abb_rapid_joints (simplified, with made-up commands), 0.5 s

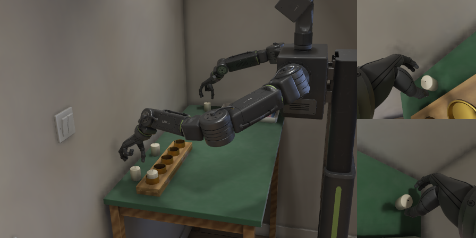R joints 72 71 -87 74 69 -41 33, 570 -529 88, 0 1 -100, 94 -33 0, 58, tips 13 4 105, 20 75 106, 5 75 105, -8 34 56, -18 33 50. L joints 65 51 -73 83 53 -54 39, 632 295 89, 0 0 -100, -100 0 0, 59, tips 13 -3 105, 20 -75 105, 5 -75 105, -8 -34 55, -18 -33 50. Torso joints 784. Base. Camera -6 1525 749, 32 -88 -35, -94 -33 -5
T_ROB_R: MoveAbsJ [71.6,71.3,-87.1,73.7,68.8,-41.1,32.9], v10, fine, tool0;
T_ROB_R: g_MoveTo 58.1;
T_ROB_R: Set_thumb [12.5,4.2,104.6];
T_ROB_R: Set_index [19.7,74.9,105.7];
T_ROB_R: Set_middle [5.0,74.9,105.3];
T_ROB_R: Set_ring [-8.3,34.1,55.7];
T_ROB_R: Set_little [-18.0,32.5,49.7];
T_ROB_L: MoveAbsJ [64.7,50.9,-73.2,82.9,52.8,-54.0,38.8], v10, fine, tool0;
T_ROB_L: g_MoveTo 58.9;
T_ROB_L: Set_thumb [12.5,-3.4,104.6];
T_ROB_L: Set_index [20.1,-74.9,105.2];
T_ROB_L: Set_middle [4.9,-74.9,104.8];
T_ROB_L: Set_ring [-8.0,-33.6,55.5];
T_ROB_L: Set_little [-17.7,-32.7,49.8];
Set_torso [784.2];
Set_base [0.0,0.0,0.0];

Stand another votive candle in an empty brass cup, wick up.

T_ROB_R: MoveAbsJ [71.3,71.2,-87.1,73.5,68.4,-40.8,33.3], v10, fine, tool0;
T_ROB_R: g_MoveTo 58.2;
T_ROB_R: Set_thumb [12.5,4.3,104.6];
T_ROB_R: Set_index [19.8,74.7,105.7];
T_ROB_R: Set_middle [5.8,75.3,105.3];
T_ROB_R: Set_ring [-8.4,34.2,55.7];
T_ROB_R: Set_little [-17.9,32.6,49.6];
T_ROB_L: MoveAbsJ [64.6,50.7,-73.2,82.3,52.8,-53.6,38.5], v10, fine, tool0;
T_ROB_L: Set_thumb [12.2,-3.0,104.6];
T_ROB_L: Set_index [20.1,-75.1,105.1];
T_ROB_L: Set_middle [4.9,-74.7,104.8];
T_ROB_L: Set_little [-17.6,-32.7,49.9];
Set_base [0.0,0.1,0.0];
